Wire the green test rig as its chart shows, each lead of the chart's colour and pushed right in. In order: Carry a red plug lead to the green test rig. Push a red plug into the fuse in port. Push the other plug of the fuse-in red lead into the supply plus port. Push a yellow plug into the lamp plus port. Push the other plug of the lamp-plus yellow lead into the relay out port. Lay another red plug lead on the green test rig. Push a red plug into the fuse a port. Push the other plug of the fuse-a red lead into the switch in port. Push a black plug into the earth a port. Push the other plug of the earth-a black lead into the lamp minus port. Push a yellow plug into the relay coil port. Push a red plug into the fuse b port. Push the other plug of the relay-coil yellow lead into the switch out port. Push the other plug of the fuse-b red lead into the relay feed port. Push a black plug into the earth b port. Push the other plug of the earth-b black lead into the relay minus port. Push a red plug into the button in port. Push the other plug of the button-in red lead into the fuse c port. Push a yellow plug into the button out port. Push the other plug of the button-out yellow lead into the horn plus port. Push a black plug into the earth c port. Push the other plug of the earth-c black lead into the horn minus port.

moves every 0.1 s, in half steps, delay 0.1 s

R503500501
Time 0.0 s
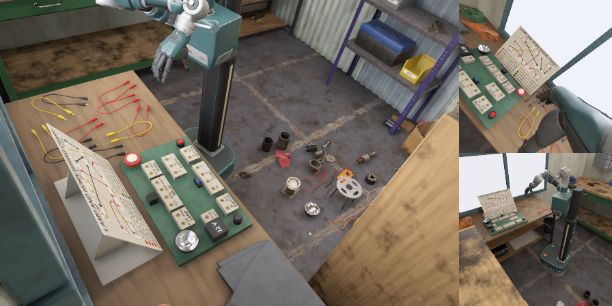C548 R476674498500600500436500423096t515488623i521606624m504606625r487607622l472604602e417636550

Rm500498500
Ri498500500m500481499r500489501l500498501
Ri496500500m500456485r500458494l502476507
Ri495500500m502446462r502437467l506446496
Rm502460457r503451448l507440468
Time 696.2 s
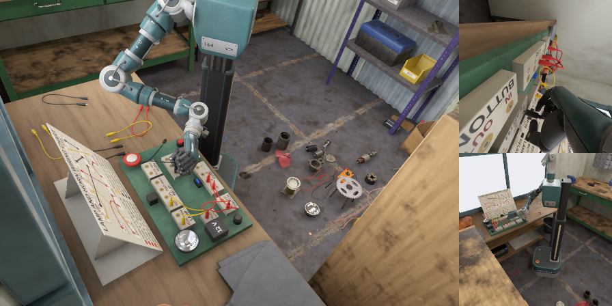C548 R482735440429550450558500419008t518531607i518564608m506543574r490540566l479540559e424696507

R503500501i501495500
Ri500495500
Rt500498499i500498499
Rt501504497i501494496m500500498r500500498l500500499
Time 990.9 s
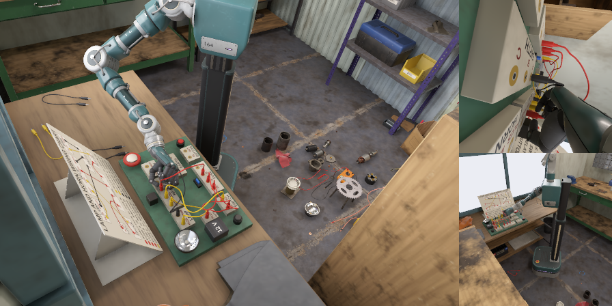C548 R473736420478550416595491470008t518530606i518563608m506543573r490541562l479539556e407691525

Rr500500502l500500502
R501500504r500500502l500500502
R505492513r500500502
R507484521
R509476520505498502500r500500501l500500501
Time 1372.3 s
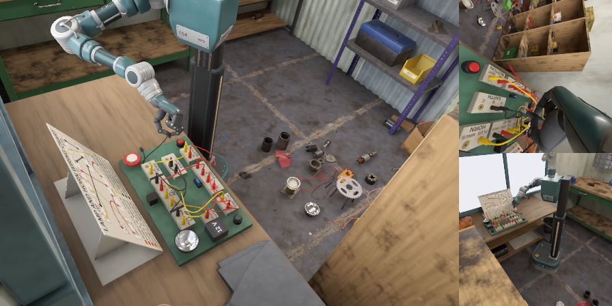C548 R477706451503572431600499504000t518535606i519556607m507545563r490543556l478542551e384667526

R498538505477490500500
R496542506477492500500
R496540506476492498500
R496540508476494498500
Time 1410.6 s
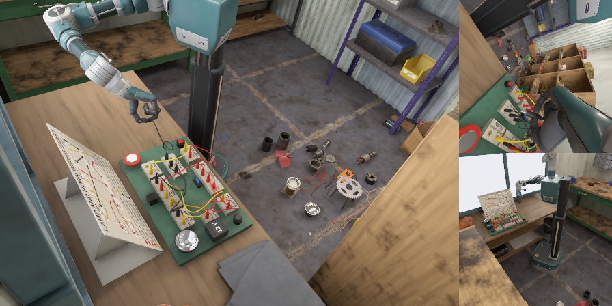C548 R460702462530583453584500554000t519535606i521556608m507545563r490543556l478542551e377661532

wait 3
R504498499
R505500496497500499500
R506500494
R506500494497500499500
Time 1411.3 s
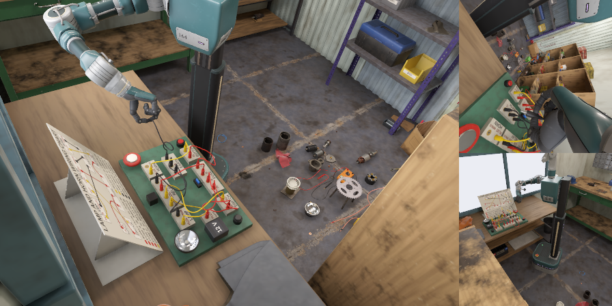C548 R460702461531582452584500554000t519535606i521556608m507545563r490543556l478542551e378661532

R508500491495500498500
R507500489494500496500
R506502485494500496500
R507502483492498496500
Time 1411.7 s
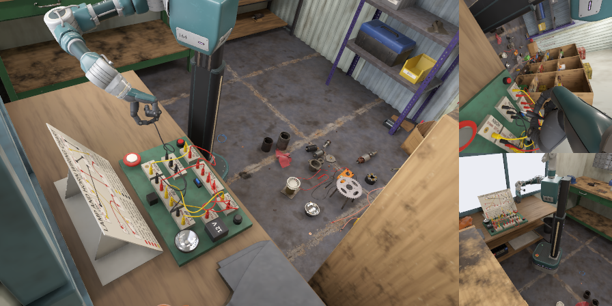C548 R461702459532581450584500554000t519535606i521556608m507545563r490543556l478542551e378662531

R508502480490498495500
R509504478489498493500
R509506476487500492500
R506510475487500492500
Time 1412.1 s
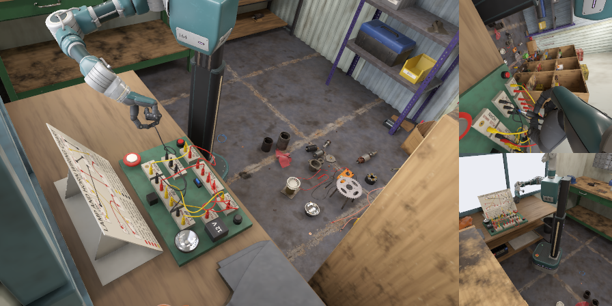C548 R462702455536576446584500555000t519535606i521556608m507545563r490543556l478542551e380664530

R507512477484498491500
R505512477484498491500
R504514480483498489500
R501516478483498489500
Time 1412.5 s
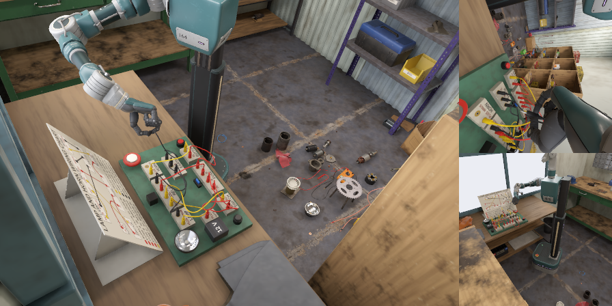C548 R463704449541568439583500556000t519535606i521556608m507545563r490543556l478542551e381669531

R498528482484498491500
R494538483484498491500
R494548487486500490500t503509497i500491494
R495552491486500490500
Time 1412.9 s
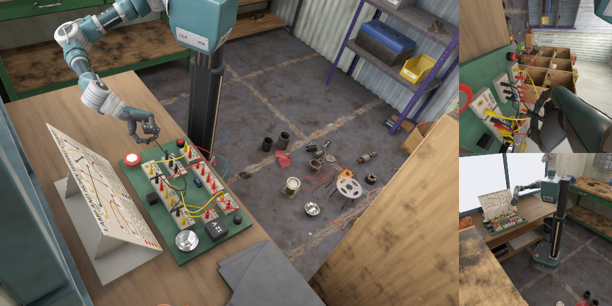C548 R462709445547557433582500557000t519535606i521556608m507545563r490543556l478542551e384676533

R498550494487500492500
R501546497489498493500
R503540501493500492500
R501536504495502491500
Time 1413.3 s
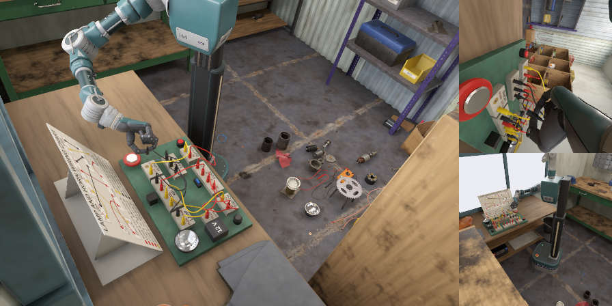C548 R461719443551548428582500558001t520535607i519556608m507545563r490543556l478542551e387685536

R499530504497504492500
R499524504498504494500
R501520504498502494500t500510495i501492495
R501518504
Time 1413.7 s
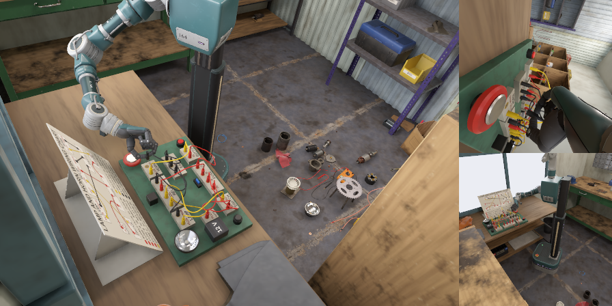C548 R461726444552543426583496556001t520535607i519556608m507545563r490543556l478542551e390691539

R501512502499500498500
R501510502499502498500
R501508502
R501506502499500498500
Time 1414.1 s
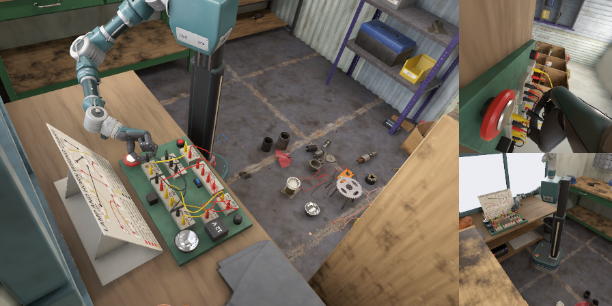C548 R461729444552541425583495555000t520535607i519556607m507545563r490543556l478542551e391692540

R502502499
hold
hold
hold
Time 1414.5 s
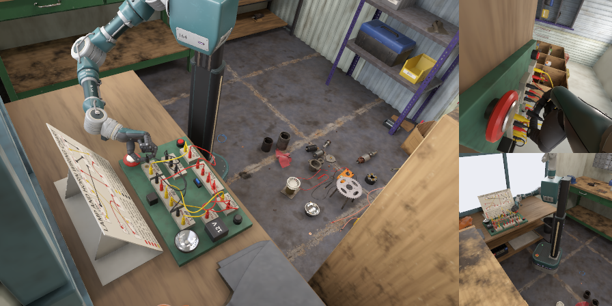C548 R461729444553540425583494556000t520535607i519556607m507545563r490543556l478542551e392693540

hold
R501502502498500501500
R501506502494498500500
R501508502492498501500
R501506502492498501500
R501504502492498501500
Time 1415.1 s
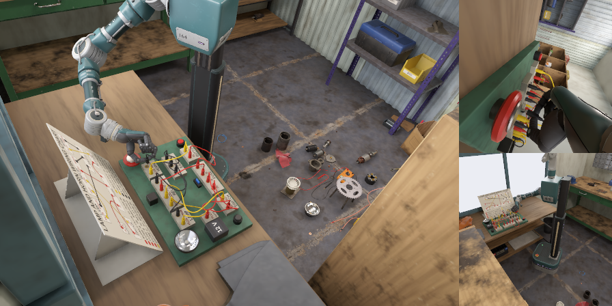C548 R460730444554538424582497557000t520535607i519556607m507545563r490543556l478542551e392694540

R501504502492498501500
R501502502494498502500
hold
hold
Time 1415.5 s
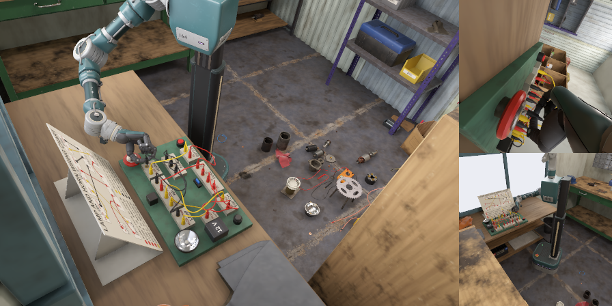C548 R460731444555534424581500558000t520535607i519556607m507545563r490543556l478542551e393694541

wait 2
R502502499
R504502499
R504502499
R504502499t499510495
hold
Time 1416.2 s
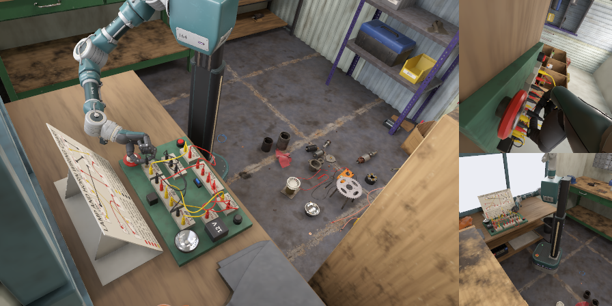C548 R460731444555534424581500558000t520535607i519556607m507545563r490543556l478542551e393695541

hold
hold
hold
hold
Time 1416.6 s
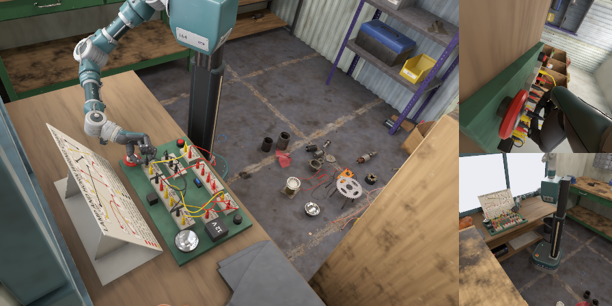C548 R460732443555534424581500558000t518535607i519556607m507545563r490543556l478542551e393695540

R503500501
R501502502
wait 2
R503502501
hold
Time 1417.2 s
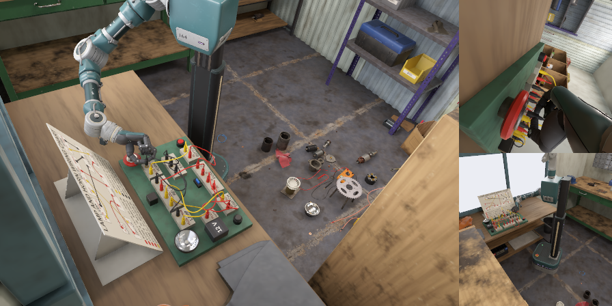C548 R460732444555534424581500558000t518535607i519556607m507545563r490543556l478542551e393695541

R504504501
hold
R503504503
R503504501
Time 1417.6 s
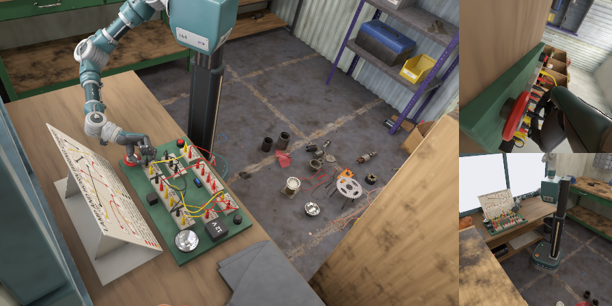C548 R460733444555534424581500558000t518535607i519556607m507545563r490543556l478542551e394695540

R503504501
R502498499
hold
hold
